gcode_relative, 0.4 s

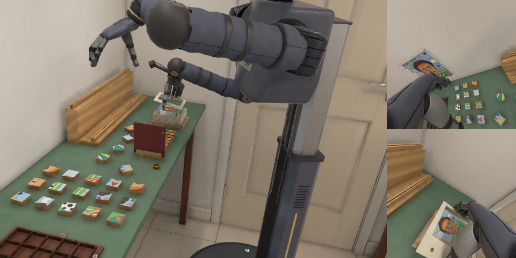R 302 -482 894, 19 -7 -98, -32 -95 1, 96, tips 15 -20 118, 22 113 120, 4 112 122, -13 113 119, -28 105 102. L 508 -30 1183, 0 0 -100, -100 0 0, 96, tips 15 12 123, 21 -106 124, 4 -106 125, -13 -107 122, -28 -104 102. Base. Camera 466 1025 1470, -17 -89 -42, -98 15 8

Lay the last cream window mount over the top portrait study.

T1 G91 G1 X-6.9 Y-24.0 Z-25.0 A2.6 B11.3 C-2.1 S96.0
